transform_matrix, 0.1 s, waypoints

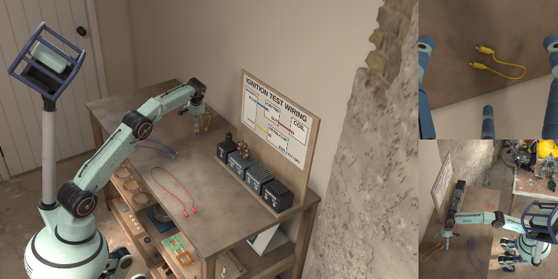R 667 224 101, 20 32 -93, 51 78 37, 142, tips 0 -79 148, 70 40 147, -70 40 147. Base. Camera -271 -1280 1258, 45 67 -59, 83 -55 1
matrix: -0.837 0.508 0.202 0.667 0.547 0.776 0.315 0.224 0.003 0.375 -0.927 0.101; gripper: 0.142; thumb: 0.000 -0.079 0.148; index: 0.070 0.040 0.147; middle: -0.070 0.040 0.147
base: 0.000 0.000 0.000

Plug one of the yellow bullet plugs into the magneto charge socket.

matrix: -0.833 0.513 0.209 0.667 0.554 0.768 0.322 0.224 0.005 0.384 -0.923 0.101; gripper: 0.141; thumb: 0.000 -0.082 0.147; index: 0.070 0.041 0.147; middle: -0.071 0.041 0.147
base: 0.000 -0.001 -0.001
